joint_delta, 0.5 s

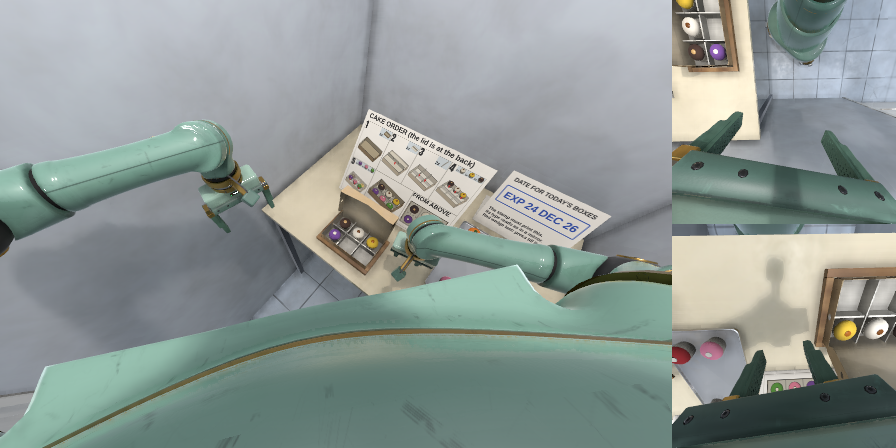R joints 10 51 -54 120 55 -99 129, 270 -264 100, 14 -11 -98, 63 77 0, 52. L joints 73 35 -89 101 107 -100 123, 412 140 246, -5 -2 -100, -42 91 0, 110. Torso joints 521. Base. Camera 85 -13 721, 47 -10 -87, -20 -98 0

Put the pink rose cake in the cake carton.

R381704488504363822304500 L500500500500500500500501 B500500500
